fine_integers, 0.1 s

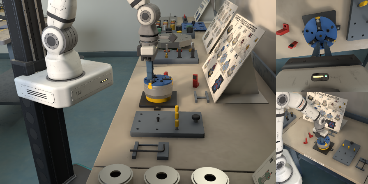R 430 90 103, -1 -1 -100, 40 -91 0, 14. Base. Camera 981 -771 468, -53 75 -39, 83 56 -5
42985,9001,10289,30672,6489,-138,1371,0,0,0

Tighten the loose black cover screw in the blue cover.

42966,9007,10302,28293,13461,-99,1371,2,2,-1
